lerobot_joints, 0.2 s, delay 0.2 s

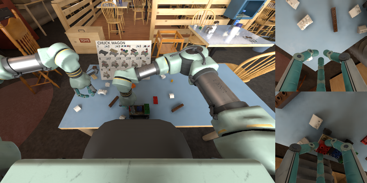R joints 91 3 -105 106 -119 95 -14, 372 46 780, -3 -7 -100, -3 -100 7, 25, tips 0 -16 143, 20 8 145, -22 10 145. L joints 98 58 -98 120 -120 105 -74, 420 280 861, 0 0 -100, -23 -97 0, 16, tips 0 16 146, 14 -8 146, -13 -8 147. Torso joints 261. Base. Head 0 52. Camera 101 2 1290, 62 0 -79, 0 -100 0
{"right_j1.pos": 91.5, "right_j2.pos": 3.0, "right_j3.pos": -104.7, "right_j4.pos": 106.1, "right_j5.pos": -118.9, "right_j6.pos": 94.8, "right_j7.pos": -14.3, "right_grip.pos": 18, "right_thumb_x.pos": 0.0, "right_thumb_y.pos": -15.9, "right_thumb_z.pos": 142.6, "right_index_x.pos": 20.3, "right_index_y.pos": 8.2, "right_index_z.pos": 145.1, "right_middle_x.pos": -21.8, "right_middle_y.pos": 9.7, "right_middle_z.pos": 145.4, "left_j1.pos": 98.1, "left_j2.pos": 57.6, "left_j3.pos": -97.9, "left_j4.pos": 120.0, "left_j5.pos": -120.1, "left_j6.pos": 105.2, "left_j7.pos": -74.5, "left_grip.pos": 11, "left_thumb_x.pos": 0.0, "left_thumb_y.pos": 15.7, "left_thumb_z.pos": 146.5, "left_index_x.pos": 13.9, "left_index_y.pos": -8.3, "left_index_z.pos": 146.3, "left_middle_x.pos": -13.3, "left_middle_y.pos": -8.2, "left_middle_z.pos": 146.8, "t1.pos": 260.8, "forward.pos": 0.0, "left.pos": 0.0, "turn_left.pos": 0.0, "pan.pos": 0.0, "tilt.pos": 51.6}

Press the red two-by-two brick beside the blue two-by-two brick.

{"right_j1.pos": 90.9, "right_j2.pos": 3.0, "right_j3.pos": -105.1, "right_j4.pos": 105.9, "right_j5.pos": -119.4, "right_j6.pos": 94.4, "right_j7.pos": -14.2, "right_grip.pos": 6, "right_thumb_x.pos": 0.0, "right_thumb_y.pos": -6.9, "right_thumb_z.pos": 138.7, "right_index_x.pos": -2.7, "right_index_y.pos": 2.2, "right_index_z.pos": 134.1, "right_middle_x.pos": 1.2, "right_middle_y.pos": 1.7, "right_middle_z.pos": 134.4, "left_j1.pos": 98.1, "left_j2.pos": 57.6, "left_j3.pos": -97.9, "left_j4.pos": 119.9, "left_j5.pos": -120.1, "left_j6.pos": 105.2, "left_j7.pos": -74.5, "left_grip.pos": 11, "left_thumb_x.pos": 0.0, "left_thumb_y.pos": 16.2, "left_thumb_z.pos": 146.3, "left_index_x.pos": 13.9, "left_index_y.pos": -8.4, "left_index_z.pos": 146.2, "left_middle_x.pos": -13.2, "left_middle_y.pos": -8.2, "left_middle_z.pos": 146.8, "t1.pos": 260.7, "forward.pos": 0.1, "left.pos": 0.0, "turn_left.pos": 0.0, "pan.pos": 0.1, "tilt.pos": 51.6}
